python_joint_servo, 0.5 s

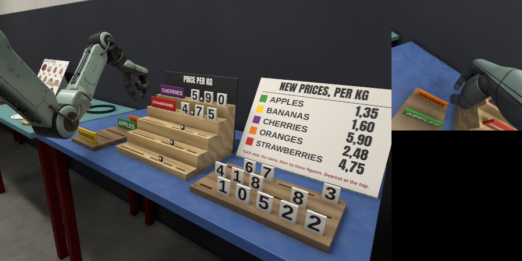R joints -41 34 101 -22 -94 21, 625 395 165, 14 2 -99, 97 18 14, 6, tips 19 38 149, 21 75 150, 8 52 89, -13 49 79. Torso joints 558. Base. Camera 189 -633 369, 56 77 -31, 81 -58 2
arm.servo_j([-0.721, 0.599, 1.764, -0.376, -1.643, 0.363])
arm.gripper.move(0.006)
arm.move_thumb(0.019, 0.038, 0.149)
arm.move_index(0.021, 0.075, 0.150)
arm.move_middle(0.008, 0.052, 0.089)
arm.move_ring(-0.013, 0.049, 0.079)
torso.move(0.558)
base.move(0.000, 0.000, 0.000)

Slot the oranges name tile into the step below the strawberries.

arm.servo_j([-0.755, 0.508, 1.587, -0.399, -1.391, 0.487])
arm.move_thumb(0.020, 0.038, 0.149)
arm.move_index(0.021, 0.074, 0.150)
